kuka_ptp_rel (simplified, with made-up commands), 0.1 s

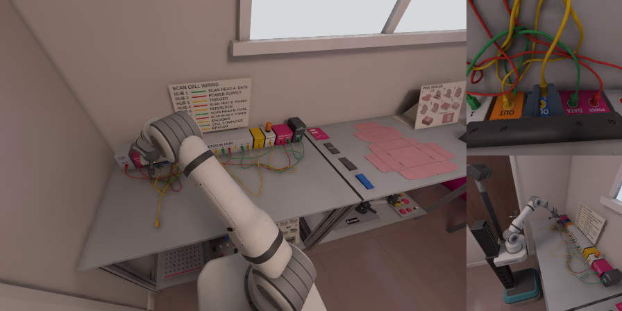R joints -35 50 79 -19 33 44, 665 378 73, 36 4 -93, -10 100 1, 11. Torso joints 572. Base. Camera 3 132 727, 70 -16 -70, -22 -97 0

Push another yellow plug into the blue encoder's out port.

PTP_REL {A1 0.43, A2 1.30, A3 -1.79, A4 0.46, A5 0.69, A6 -0.16}
GRIP(0.0)
